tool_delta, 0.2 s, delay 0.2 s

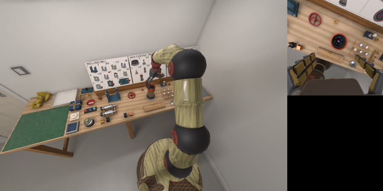R 96 645 636, 0 100 0, 77 0 64, 132. Camera 890, 0 79 62, 100 0 0

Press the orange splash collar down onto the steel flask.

done
